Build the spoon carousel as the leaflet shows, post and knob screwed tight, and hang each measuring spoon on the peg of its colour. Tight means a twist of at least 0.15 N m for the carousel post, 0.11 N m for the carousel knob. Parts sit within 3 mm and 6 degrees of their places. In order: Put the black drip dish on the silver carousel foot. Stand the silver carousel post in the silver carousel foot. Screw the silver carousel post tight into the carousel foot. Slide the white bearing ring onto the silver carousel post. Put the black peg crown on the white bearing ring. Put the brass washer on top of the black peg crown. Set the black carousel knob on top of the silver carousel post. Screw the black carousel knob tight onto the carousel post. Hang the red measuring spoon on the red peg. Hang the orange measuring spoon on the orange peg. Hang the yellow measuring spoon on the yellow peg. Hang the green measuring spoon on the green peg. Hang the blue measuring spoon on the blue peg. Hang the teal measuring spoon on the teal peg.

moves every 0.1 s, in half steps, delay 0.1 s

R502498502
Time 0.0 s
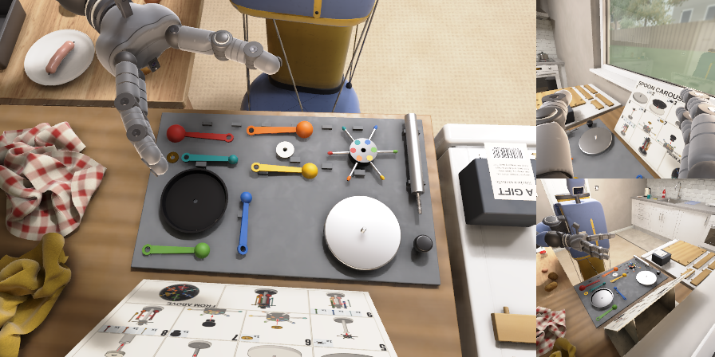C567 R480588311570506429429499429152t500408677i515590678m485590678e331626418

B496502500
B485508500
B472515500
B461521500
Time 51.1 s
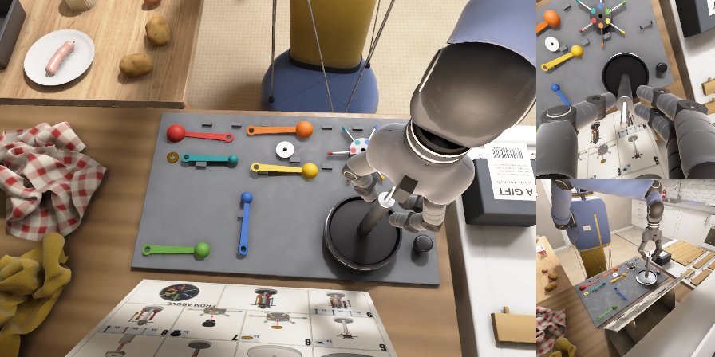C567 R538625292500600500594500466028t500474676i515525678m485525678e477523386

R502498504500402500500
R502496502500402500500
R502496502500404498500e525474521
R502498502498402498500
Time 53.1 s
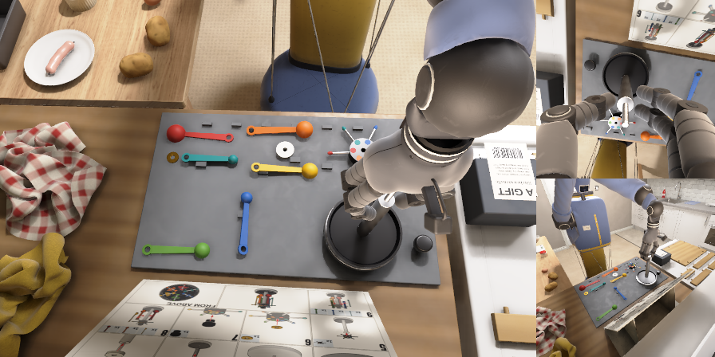C567 R537625292500600500401500487029t500474676i515525678m485525678e494505402

R502496500498406500500e503508494
R502496502498408500500e501508494
R502498504500426500500e501508492
R502498502500462500500
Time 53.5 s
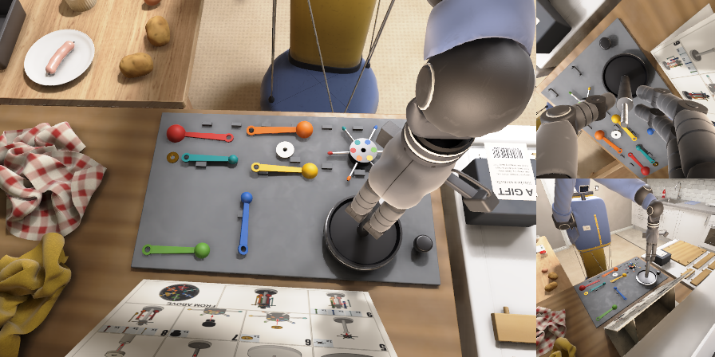C567 R537624292500600500433500426029t500474676i515525678m485525678e494506402

hold
hold
R502498502500502502500t500503500i500496500m500496500e497512488
R502498502500504502500t500505500i500494500m500494500e492514487
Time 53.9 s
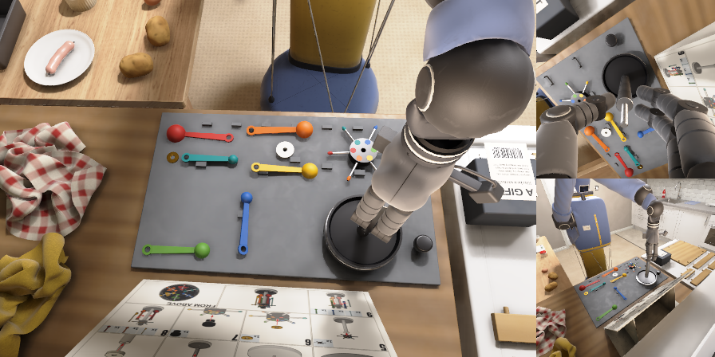C567 R537625292500600500440500420028t500474676i515525678m485525678e495505402

Ri500494500
Rt500499500i500494500m500494500
R502498504500500500500t500499500i500494500m500494500
Ri500494500m500494500
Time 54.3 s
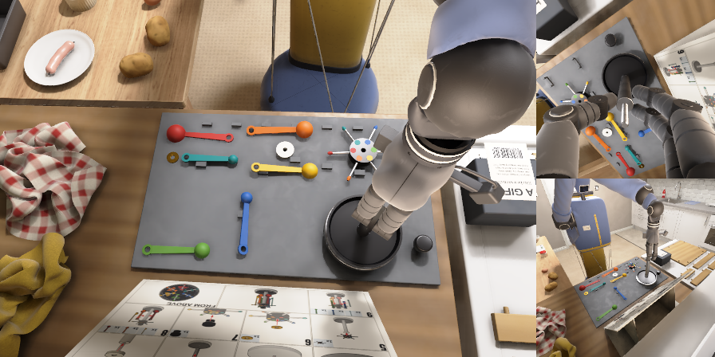C567 R538625292500600500439500421019t500476677i515518679m485518679e494506401

Ri500494500m500494500
R502498502i500494500m500499500
Ri500497499m500500499
R502498502500506500500t500504499i500497498m500495498
R502498504500536500500t500507497i500495497m500493497e484518482
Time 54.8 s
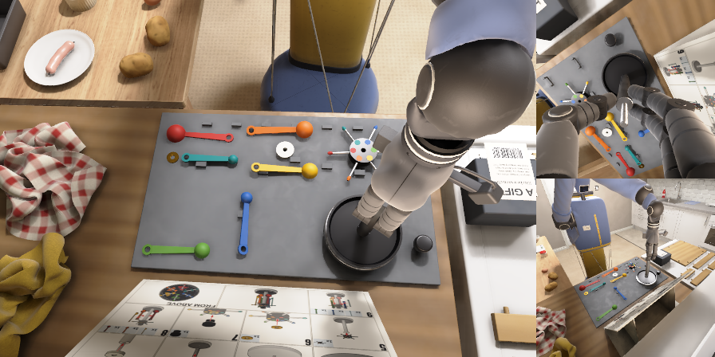C567 R537625292500600500439500421016t500475677i515512679m485515679e493506401

R502498504500568500500t500508498m500492498
R500498502500588500500t500507498i500494497m500492497
R502496504500596500500t500507498i500493497m500492497
R502498504500598500500t500508497m500491497
